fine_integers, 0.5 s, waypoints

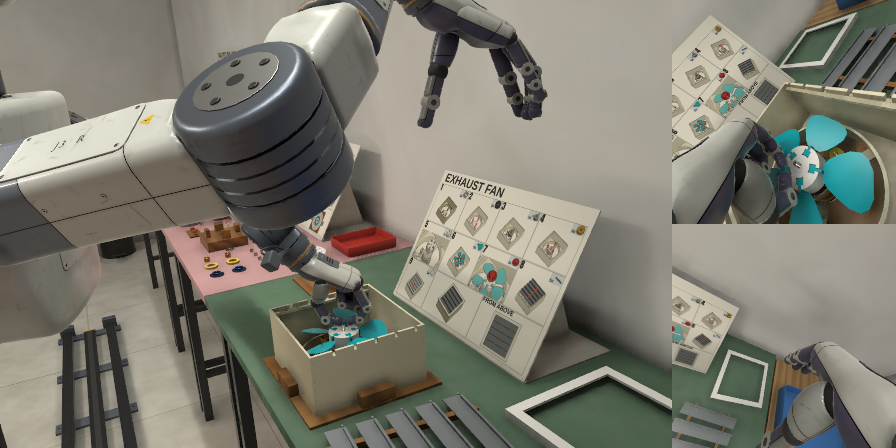R 623 -123 1260, 0 0 -100, 100 0 0, 96, tips 15 -12 123, 21 106 124, 4 106 125, -13 107 122, -28 104 102. L 494 143 879, 9 -1 -100, -96 25 -9, 0, tips 17 -35 106, 19 -55 108, 7 -45 63, -10 -43 56, -22 -42 51. Base. Camera 353 -762 1346, 14 95 -29, 98 -17 -8
62252,-12299,126015,-22215,-22212,-1,9600,1500,-1195,12310,2109,10564,12424,397,10617,12530,-1252,10667,12163,-2813,10436,10223,49425,14279,87864,-18871,24335,-979,35,1743,-3467,10601,1891,-5507,10802,655,-4497,6275,-992,-4255,5627,-2176,-4172,5069,0,0,0

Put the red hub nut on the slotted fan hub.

62239,-12269,125995,-22214,-22210,-9,9600,1493,-1193,12310,2112,10562,12425,393,10616,12531,-1256,10666,12164,-2816,10434,10224,49428,14286,87870,-18872,24333,-979,955,1738,-2983,10646,1795,-6452,10757,656,-4428,6924,-983,-4048,6262,-2128,-4005,5544,-1,6,0
